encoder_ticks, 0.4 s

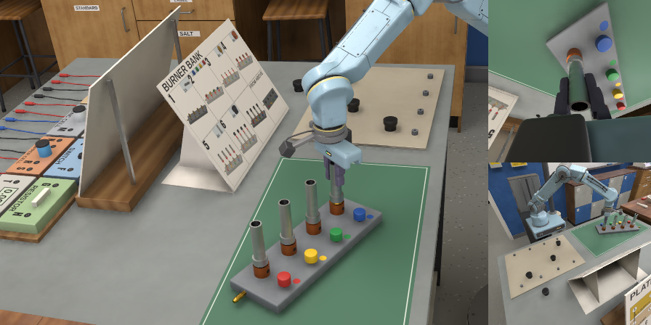R joints -30 44 18 80 -34 68 165, 512 391 112, 0 0 -100, -74 68 0, 21. Torso joints 517. Base. Camera 257 1522 860, 31 -80 -52, -95 -30 -11
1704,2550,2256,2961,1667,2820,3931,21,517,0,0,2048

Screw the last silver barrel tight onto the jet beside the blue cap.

1705,2548,2257,2967,1667,2816,3928,36,517,0,0,2048
